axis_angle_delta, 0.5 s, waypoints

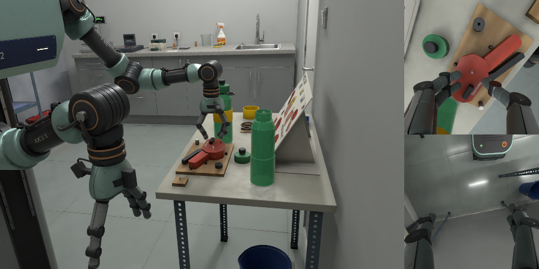R 544 -237 163, 0 0 -100, 0 100 0, 126, tips 0 -75 146, 12 74 147, -12 74 147. L 475 435 97, 0 0 -100, -82 -57 0, 37, tips 0 27 145, 12 -27 146, -12 -26 146. Base. Camera 884 -638 536, -36 86 -36, 93 37 -5

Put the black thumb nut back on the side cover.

right position: 0.0 0.0 0.0
left position: 3.0 -5.3 -0.4; rotation: 0.00 0.00 1.00 35.1; gripper: 3.7; thumb: 0.0 0.0 0.0; index: 0.0 0.1 0.0; middle: 0.0 0.0 0.0
base: 0.0 0.0 0.0
